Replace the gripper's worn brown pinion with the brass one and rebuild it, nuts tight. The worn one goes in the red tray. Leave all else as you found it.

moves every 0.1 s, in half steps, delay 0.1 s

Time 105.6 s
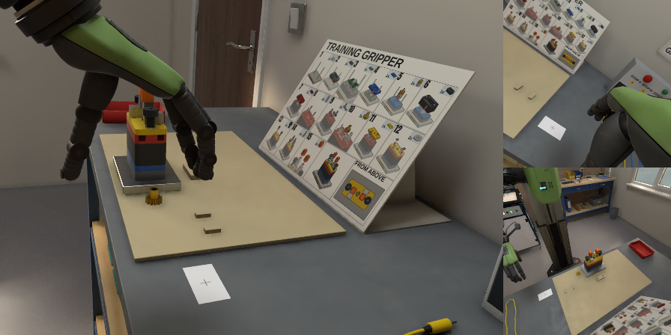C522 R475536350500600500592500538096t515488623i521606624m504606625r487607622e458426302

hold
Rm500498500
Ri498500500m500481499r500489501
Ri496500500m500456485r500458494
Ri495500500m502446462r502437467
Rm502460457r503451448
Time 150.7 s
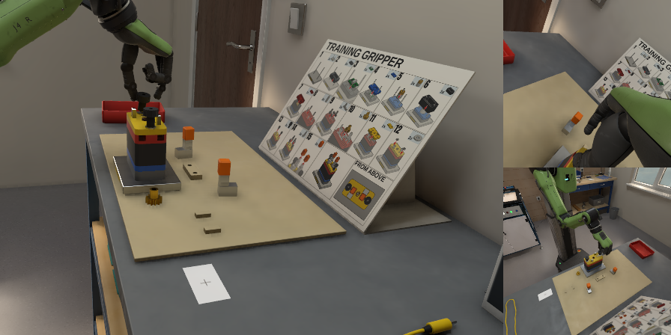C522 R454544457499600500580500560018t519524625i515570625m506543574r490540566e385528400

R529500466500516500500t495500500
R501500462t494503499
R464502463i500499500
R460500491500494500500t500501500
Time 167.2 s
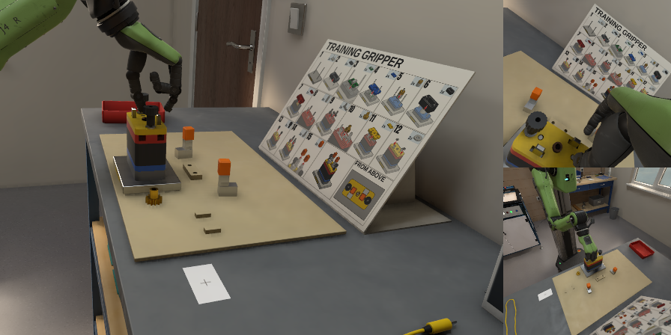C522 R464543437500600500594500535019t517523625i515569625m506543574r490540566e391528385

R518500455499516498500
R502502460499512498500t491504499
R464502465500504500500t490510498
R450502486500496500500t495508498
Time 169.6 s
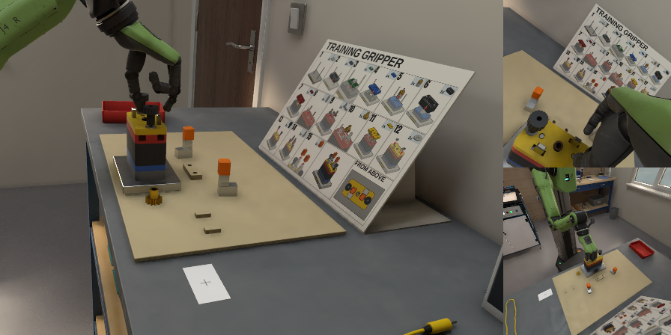C522 R463543437500600500594500535018t516523625i516569625m506543574r490540566e391529385

R520500454500518500500i500501500
R506500458500514500500t493504499
R469502467t494507499
R453502489500496500500t498504499
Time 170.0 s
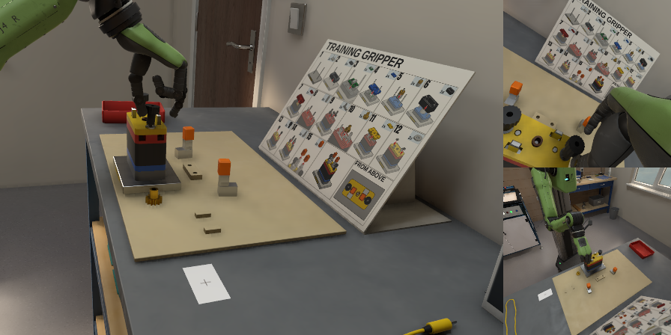C522 R464543428500600500597500525019t515523625i515570625m506543574r490540566e390530378

R471498521500488500500t501500500
R487498541500482500500
R482502543500480500500
R495502537500486500500i500496499
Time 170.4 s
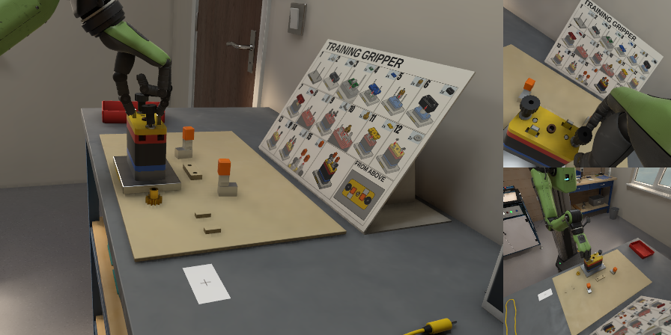C522 R458543433500600500594500533019t515524624i515572626m506543574r490540566e386531382

R534498529500496500500i500498500
R549498510500506500500
R525500480500512500500
R511500459500516500500
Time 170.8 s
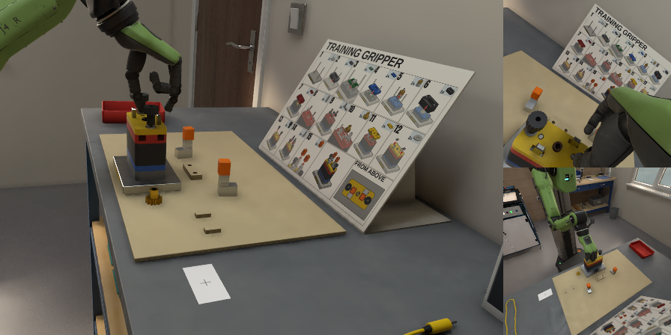C522 R464543437500600500594500535018t516524624i515570626m506543574r490540566e391529385

R518500455500518500500
R507502460500514500500t495504500
R468502470t497506499
R453502489500496500500t499502500
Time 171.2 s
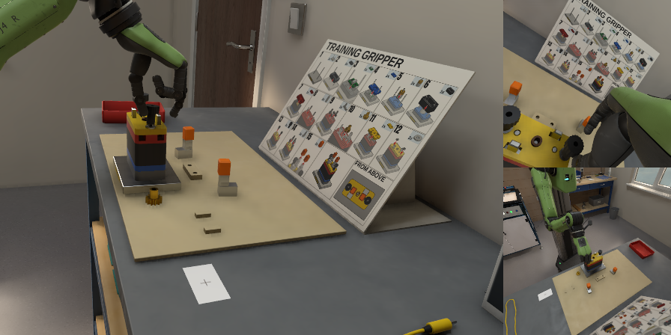C522 R464543428500600500597500524018t515523625i515570626m506543574r490540566e390530378

R473498521499488498500t501500500
R487498541500482500500
R482500543498480501500
R489502524
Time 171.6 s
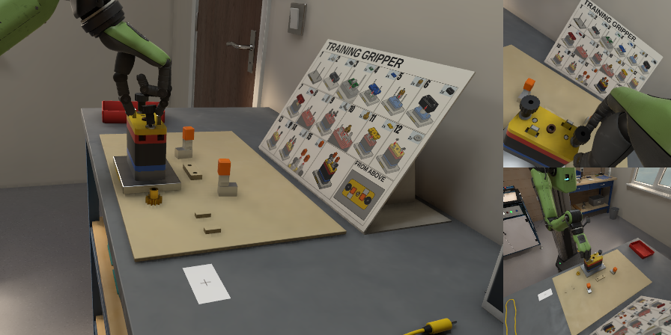C522 R458543433500600500594500534018t515524625i515571626m506543574r490540566e387531382

R518500497500506500500
R532498482500514500500
hold
R506502498
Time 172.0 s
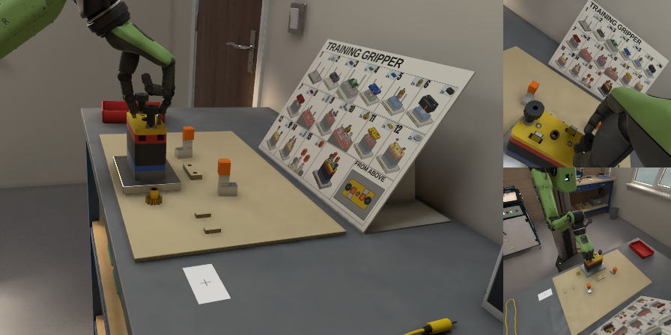C522 R461543432500600500595500531018t515524625i515570626m506543574r490540566e389530382

hold
R498498501
hold
hold
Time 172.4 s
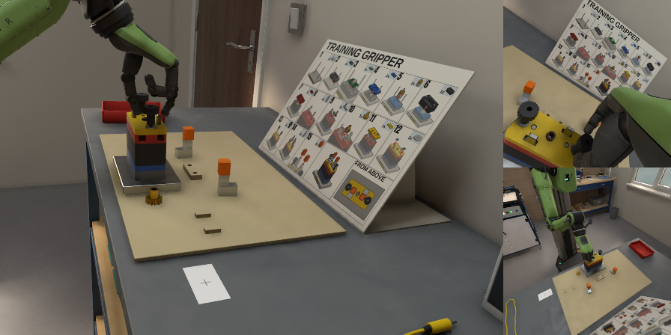C522 R461543433500600500595500531018t515524625i515570626m506543574r490540566e389530382

hold
R500500500
hold
hold
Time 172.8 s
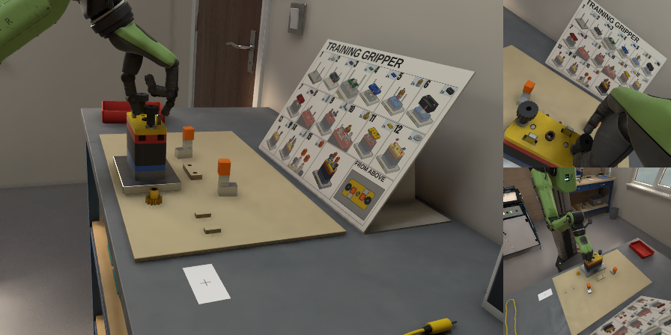C522 R461543432500600500595500531018t515524625i515570626m506543574r490540566e389530382

hold
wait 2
R500496500
R499478502
R497462509500498500500
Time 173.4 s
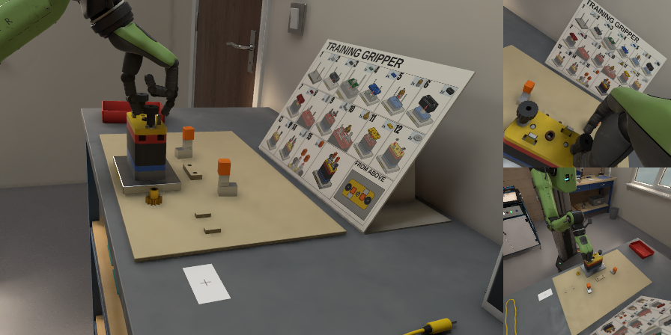C522 R461543432500600500595500531018t515524625i515570626m506543574r490540566e390529382

R486468536500486500500
R474484560500474500500
R468492574500468500500
R468494574500468500500
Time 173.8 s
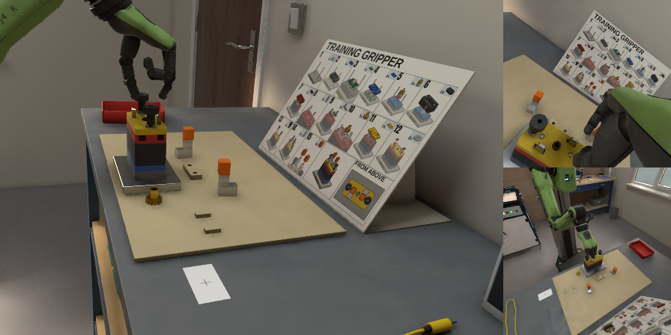C522 R458537441500600500590500543018t515524625i515570626m506543574r490540566e389528392

R473496564500474500500
R479498548500480500500
R487500527500488500500
hold
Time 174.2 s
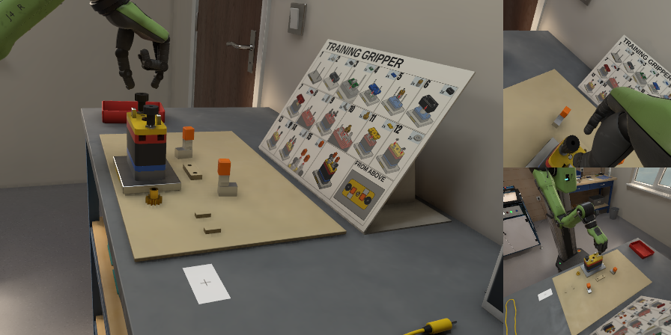C522 R453536453500600500581500559018t515524625i515570626m506543574r490540566e386527399

hold
hold
Rt500499500i500502500m500500501
Rt500491502i501511502m499501512
Rt500479501i503523501m498512532
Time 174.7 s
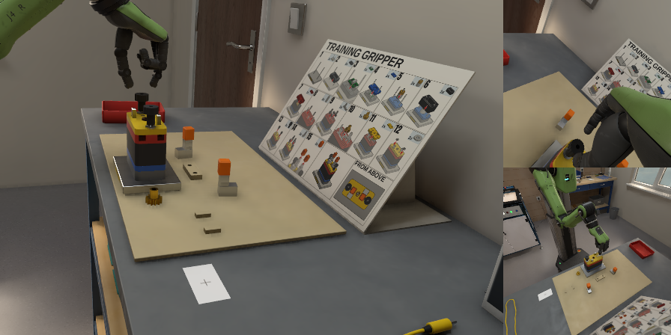C522 R452536453500600500581500559022t515521625i516574626m506543578r490540566e386527400

Rt500470499i507529499m498539546
Rt500474497i506523497m501560536
Rt500484497i505513497
Rm502526502
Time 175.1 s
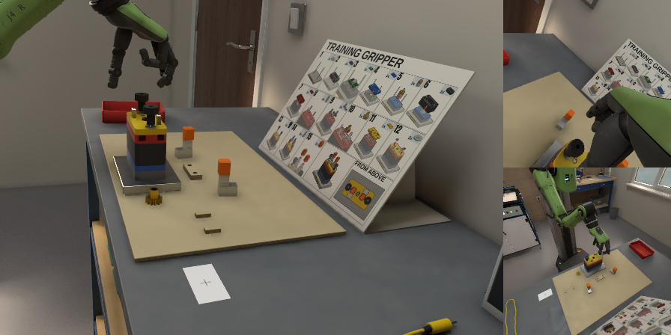C522 R452536453500600500581500559096t515490624i522605625m506598626r490540566e386527400

hold
hold
R500514500t500508502i500491501m500492500
R501528502t500511502i500487501m500489500
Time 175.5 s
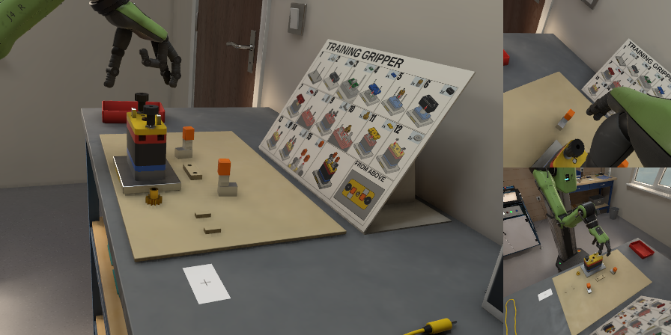C522 R452537453500600500581500559096t515490624i523603625m506604626r490540566e386528399

R501534502t500513501i500488500m500489500
R498530501t500510500i500490500m500489500
R498518501t500509500i500489500m500489500
Rt500510500i500489500m500488500
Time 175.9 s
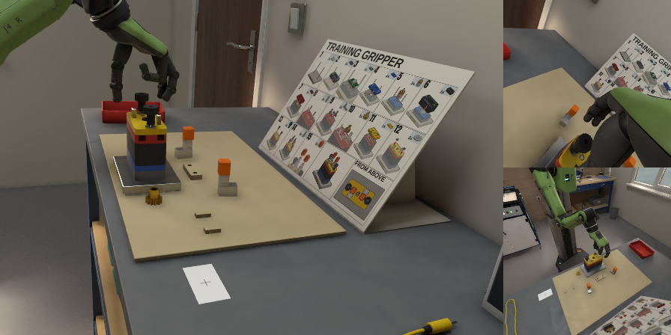C522 R452543454500600500581500559067t515505625i523586626m506588626r490540566e383529398

R500500500t500510500i500490500m500488500
Rt500508500i500495500m500493500
Rt500508500i500495500m500494500
Rt500500499m500498499
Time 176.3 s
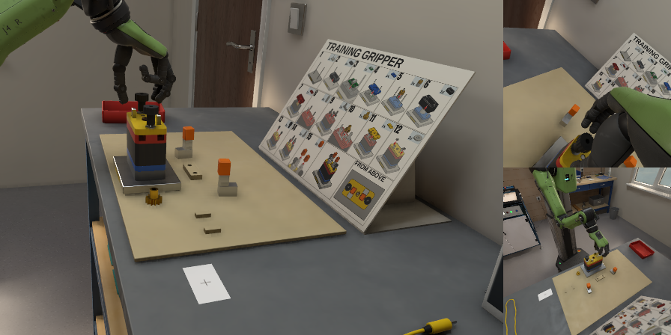C522 R452543454500600500581500559046t515516625i523576626m506577626r490540566e383529398

Rt500506499i500494499m500494499r500500498
Ri500495500m500495500r500500501
Rt500504500i500495500r500500501
Rt500504500i500496500m500495500
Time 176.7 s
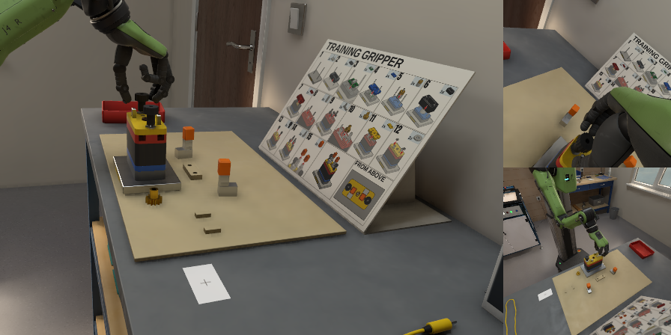C522 R452543453500600500581500559035t515521624i523570626m506571625r490540566e383529398

Rt500504500i500495500m500495500
Rt500504500i500495500m500495500
Rt500504500i500495500m500495500
Rt500504500i500495500m500495500
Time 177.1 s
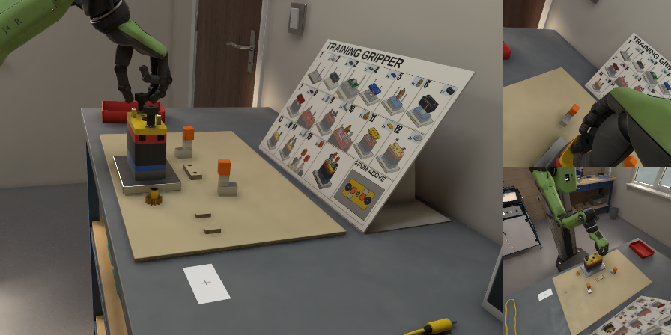C522 R452543453500600500581500559024t515525624i523564625m506565625r490540566e383529398

Rt500504500i500495500m500495500
Rt500504500i500499500m500497500
Rt500501500i500498500
Rt501511497i499494498m500494497r500500498
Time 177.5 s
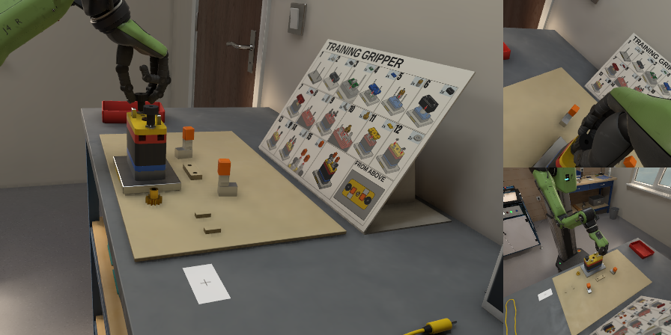C522 R452543454500600500581500559020t515527625i524562626m506562626r490540566e383529398

Rt502521493i498488496m500489495r500500497
Rt502527490i498485494m499486493r500500497
R500498500r500500497
R500496500t502526490i497485494m499485493r500500497
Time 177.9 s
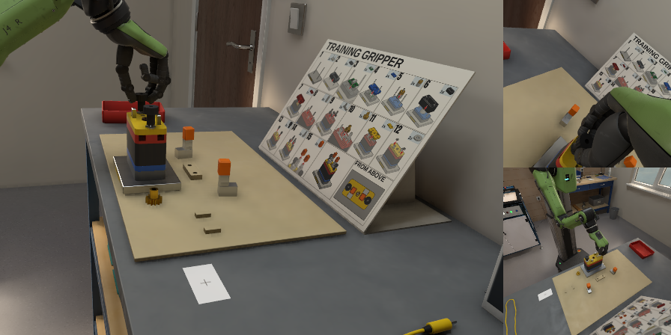C522 R452543454500600500581500559015t515530624i524560625m506561625r490540563e383529398

R500494500r500500497
Rt503526490m500486494r500500497
R500496500
R500494500r500501497
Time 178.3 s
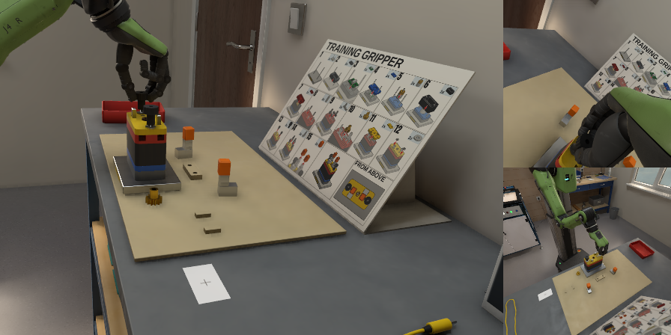C522 R452543454500600500581500559016t515530624i523560625m506561625r490540559e384529398

R500490500
R500486500
R500482500r500501499
R498482501
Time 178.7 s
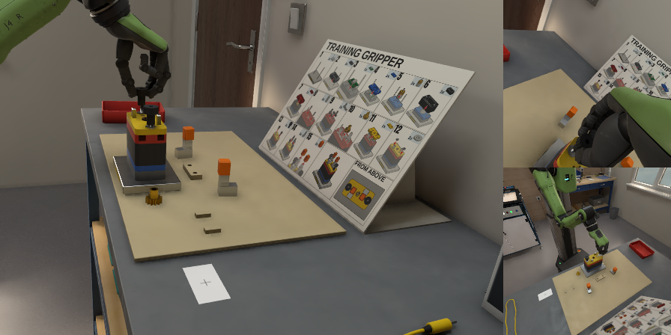C522 R452540453500600500581500559016t515530624i523560625m506561625r490541557e385528399

R498488501
Rr500501499
hold
R500500500
R504500501
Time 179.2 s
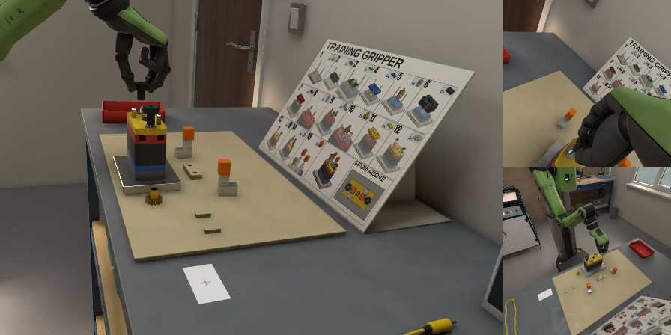C522 R452538453500600500581500559016t515530624i523560625m506561625r490543555e385528399

R530500508500504500500
R560504518500508500500
R585518525500510500500
R596534527502510499500
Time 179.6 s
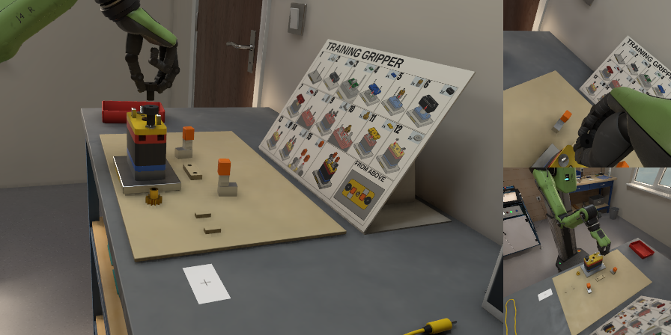C522 R461539456500600500583500556016t515530624i523560625m506561625r490543555e393523402

R592556527502510499500
R582574521
R568580517501504498500
R559576516501504498500
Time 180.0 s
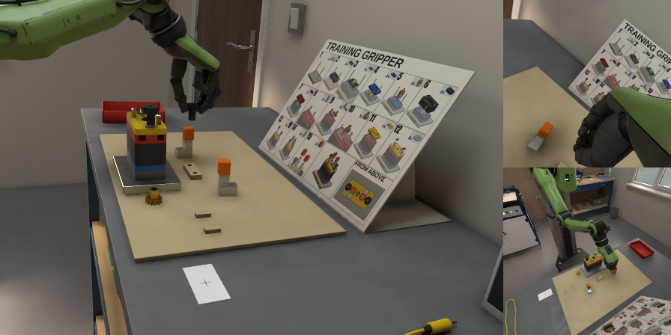C522 R479552462499600499586501551016t515530624i523560625m506561625r490543555e402514406

R543576510
R523576506
R506564500
R502542499
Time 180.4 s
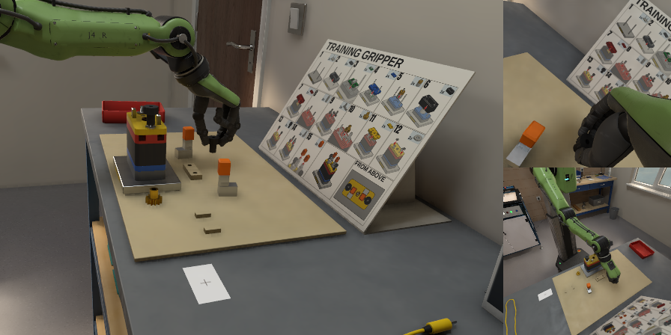C522 R487568464499600500587501550016t515530624i523560625m506561625r490543555e408506409

R500522500
hold
hold
hold
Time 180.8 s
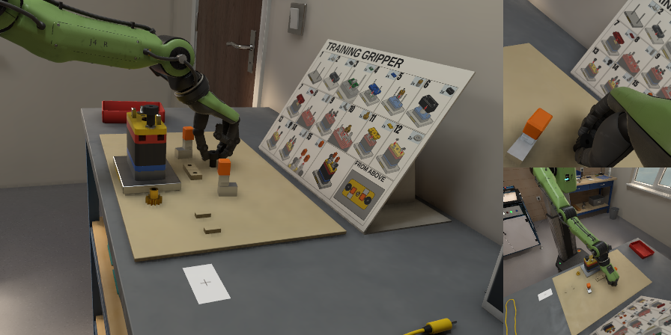C522 R487572464500600500587500550016t515530624i523560625m506561625r490543555e408505410

Rt502519494i499490497m499489496
Rt501506499i500497499m500497499
Rt500499500i500501500m500501500
Rt500498500i499502500m500502500
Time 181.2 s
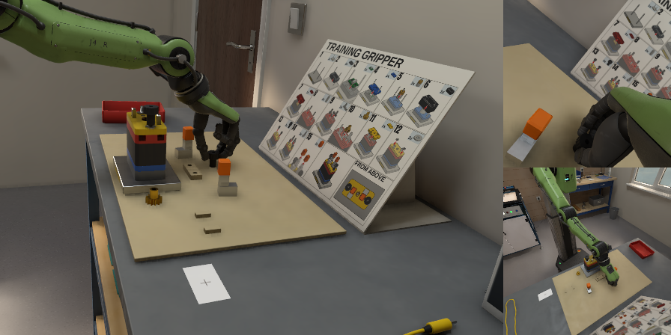C522 R487572464500600500587500550018t515528624i524561625m506562626r490543555e408505410

Rt500497500i499503500m500503500
Rt500496500i499505500m500505500r500500501
Rt500490500i500512500m500511500r500498505
Rt500493500r500497506
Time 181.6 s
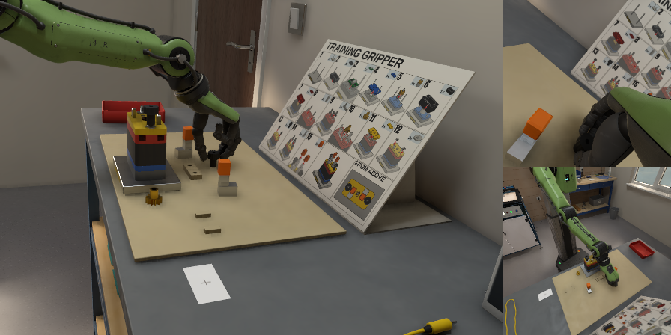C522 R487572464500600500587500550030t515523624i523568626m506569626r490542557e408505410

Rt500496500r500498507
R500500500r500500505
Rr500500504
hold
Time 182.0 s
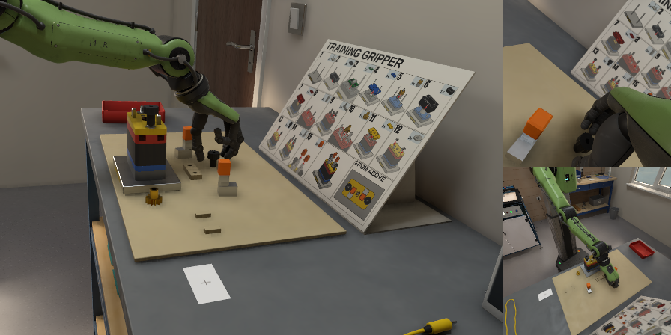C522 R487572464500600500587500550041t515519624i523574626m506575626r490540565e408505410

R500494500m500500499
R497470497
R491446490
R480432477500504500500
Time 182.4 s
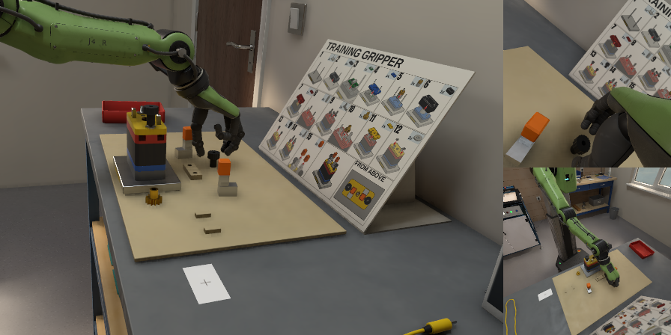C522 R486566463500600500587500550041t515519624i523574626m506575625r490540566e406509408

R471428465500506500500
R464424457500508500500
R460418451501508502500
R455418447499510502500
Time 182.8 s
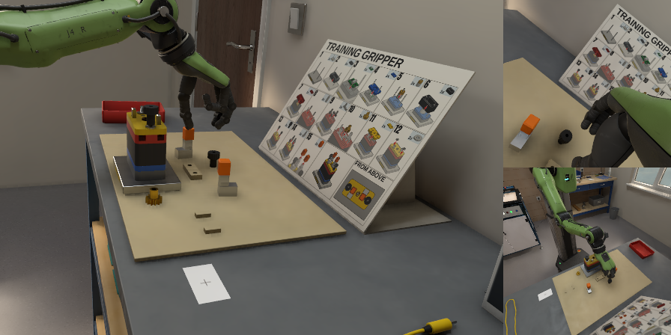C522 R479550454501600501589499545041t515519624i523574626m506575625r490540566e400519400

R451424442499512502500
R444444433499514502500
R438468425499516502500
R443494429498514501500
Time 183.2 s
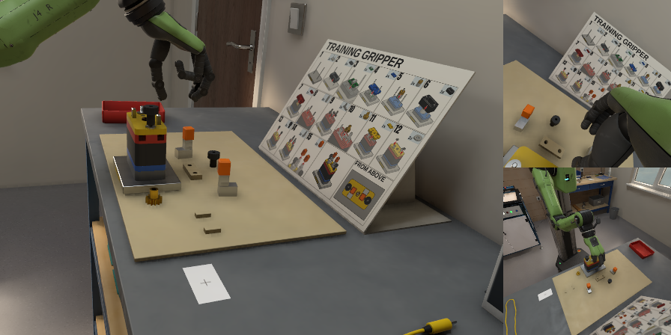C522 R467537440500600500593499536041t515519624i523574626m506575625r490540566e395525390

R457514446500512500500
R474528470
R490534488499502502500
R499526498
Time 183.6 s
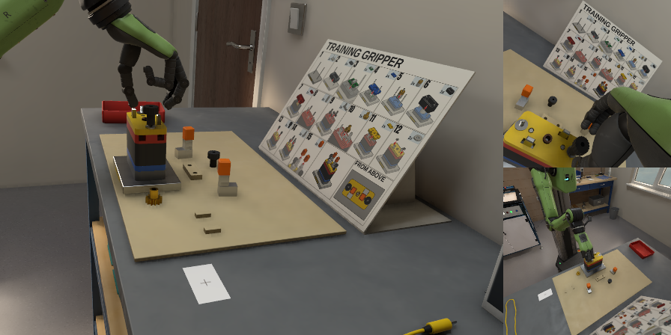C522 R461542432500600500595499531041t515519624i523574626m506575625r490540566e389530382

hold
hold
R500500500
hold
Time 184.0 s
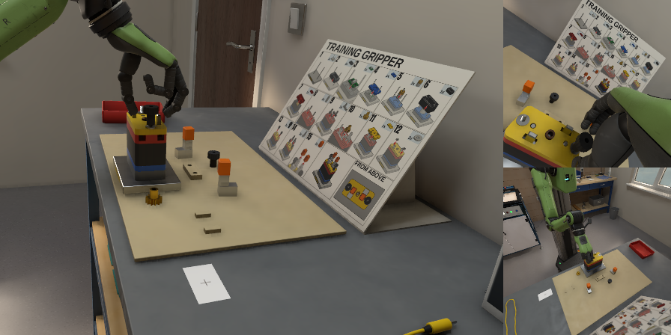C522 R461543432500600500595500531041t515519624i523574626m506575625r490540566e389530381

hold
hold
R501500502
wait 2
Rt500502500i501498500m500499500
Rt500505500i501495500m500496500
Ri500495500
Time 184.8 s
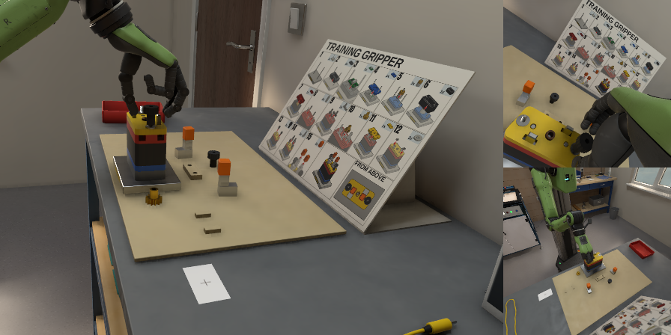C522 R461543432500600500595500531037t515521624i524572626m506573625r490540566e389530382

Rt500504500i500494500m500496500
Rt500504500i500494500m500496500
Ri500494500m500496500
Rt500504500i500494500m500496500
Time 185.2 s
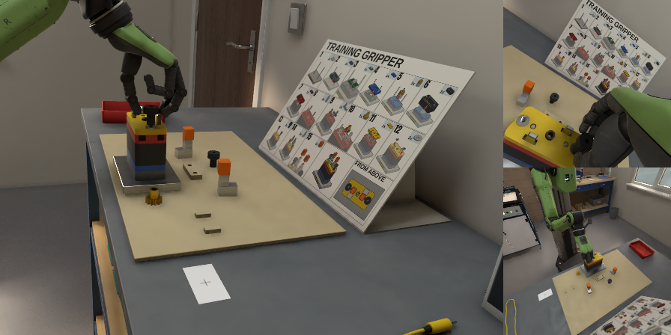C522 R461543432500600500595500531025t515526624i524565626m506568625r490540566e389530382

Rt500504500i500494500m500496500
Rt500504500i500494500m500496500
Rt500499500i500499499m500496500
Rt500499500m500496500
